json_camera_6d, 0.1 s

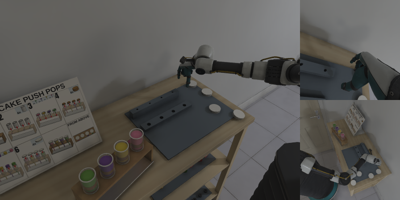R 176 -103 1231, -10 82 57, -40 -56 73, 50, tips 15 2 125, 15 91 125, 7 43 74, -10 40 66, -22 39 59. Base. Camera 803, 1 -76 -65
{"arm": {"position": [0.176, -0.103, 1.231], "rotation": [-0.911, 0.154, -0.382, -0.399, -0.556, 0.729], "gripper": 0.050, "thumb": [0.015, 0.002, 0.125], "index": [0.015, 0.091, 0.125], "middle": [0.007, 0.043, 0.074], "ring": [-0.010, 0.040, 0.066], "little": [-0.022, 0.039, 0.059]}, "base": [0.000, 0.000, 0.000]}

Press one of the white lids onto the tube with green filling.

{"arm": {"position": [0.212, -0.119, 1.264], "rotation": [-0.948, 0.067, -0.312, -0.287, -0.603, 0.744], "gripper": 0.049, "thumb": [0.015, 0.003, 0.124], "index": [0.015, 0.091, 0.125], "middle": [0.007, 0.043, 0.074], "ring": [-0.010, 0.040, 0.066], "little": [-0.021, 0.039, 0.060]}, "base": [0.000, 0.000, 0.000]}
